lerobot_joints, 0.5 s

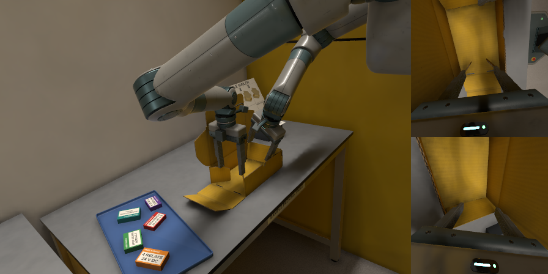R joints 70 13 -123 99 33 -77 25, 574 -77 71, 49 -18 -85, 86 -4 51, 95. L joints 60 28 -94 95 61 -74 -12, 540 113 80, 1 -2 -100, -99 -11 -1, 84. Torso joints 925. Base. Camera -135 725 584, 74 -56 -38, -64 -76 -12
{"right_j1.pos": 70.3, "right_j2.pos": 13.3, "right_j3.pos": -122.9, "right_j4.pos": 98.6, "right_j5.pos": 33.0, "right_j6.pos": -77.0, "right_j7.pos": 25.4, "right_grip.pos": 74, "left_j1.pos": 59.8, "left_j2.pos": 28.4, "left_j3.pos": -93.8, "left_j4.pos": 95.2, "left_j5.pos": 61.0, "left_j6.pos": -73.9, "left_j7.pos": -12.0, "left_grip.pos": 66, "t1.pos": 924.7, "forward.pos": 0.0, "left.pos": 0.0, "turn_left.pos": 0.0}

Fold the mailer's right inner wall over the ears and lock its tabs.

{"right_j1.pos": 70.4, "right_j2.pos": 13.3, "right_j3.pos": -123.5, "right_j4.pos": 98.2, "right_j5.pos": 33.2, "right_j6.pos": -77.3, "right_j7.pos": 24.5, "right_grip.pos": 74, "left_j1.pos": 58.8, "left_j2.pos": 28.0, "left_j3.pos": -94.7, "left_j4.pos": 93.1, "left_j5.pos": 60.7, "left_j6.pos": -73.6, "left_j7.pos": -12.8, "left_grip.pos": 67, "t1.pos": 923.0, "forward.pos": -0.2, "left.pos": 0.0, "turn_left.pos": 0.0}
